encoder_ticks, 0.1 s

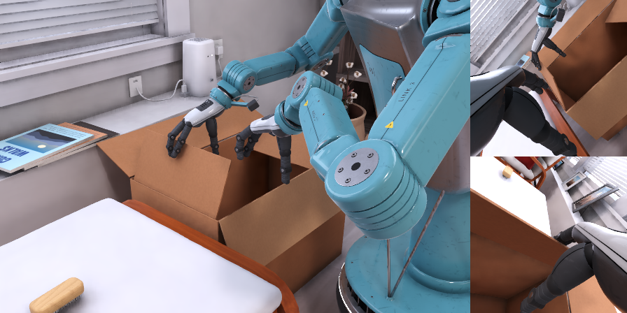R joints 26 52 -25 119 26 -45 25, 564 -257 505, 16 6 -98, 93 33 17, 96, tips 15 -12 123, 21 106 124, 4 107 125. L joints 75 34 -85 136 21 -66 45, 435 -8 574, 8 -12 -99, -56 82 -14, 96, tips 15 12 123, 21 -106 124, 4 -107 125. Torso joints 7. Camera 618 868 989, -13 -91 -40, -99 14 0
2348,2639,1766,3402,2348,1535,2336,96,15,-12,123,21,106,124,4,107,125,2903,2439,1078,3593,2281,1296,2556,96,15,12,123,21,-106,124,4,-107,125,7

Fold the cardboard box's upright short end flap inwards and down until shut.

2246,2682,1804,3401,2330,1623,2350,96,15,-12,123,21,106,124,4,106,125,2903,2438,1078,3593,2281,1296,2556,96,15,12,123,21,-107,124,4,-107,125,7
